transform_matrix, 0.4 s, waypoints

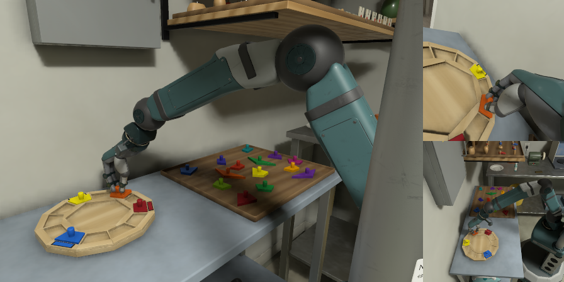R 483 460 46, 2 0 -100, 68 73 1, 5, tips 15 35 124, 24 57 126, 6 53 125. Base. Camera -217 356 367, 94 -20 -28, -20 -98 1
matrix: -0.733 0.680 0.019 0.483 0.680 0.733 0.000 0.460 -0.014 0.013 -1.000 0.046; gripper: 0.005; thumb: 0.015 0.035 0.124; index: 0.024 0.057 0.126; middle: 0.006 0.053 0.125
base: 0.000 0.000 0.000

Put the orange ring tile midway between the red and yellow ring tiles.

matrix: -0.733 0.680 0.018 0.483 0.680 0.733 -0.001 0.460 -0.014 0.011 -1.000 0.041; gripper: 0.000; thumb: 0.015 0.040 0.124; index: 0.024 0.054 0.125; middle: 0.007 0.051 0.125
base: 0.000 0.000 -0.001
